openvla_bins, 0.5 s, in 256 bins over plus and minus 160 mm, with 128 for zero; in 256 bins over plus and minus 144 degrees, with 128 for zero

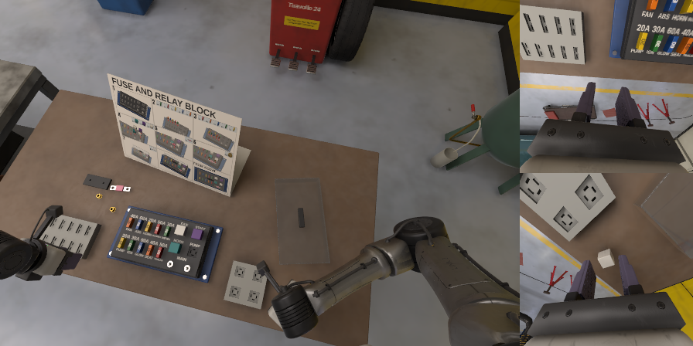R 68 335 649, 0 36 93, 66 -70 27, 39. L -488 214 620, 1 37 93, 95 30 -12, 35. Base. Head -11 69. Camera 1660, 0 -36 -93

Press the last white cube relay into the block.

138 145 138 128 125 120 105 118 128 129 128 128 128 94 128 128 128 128 128
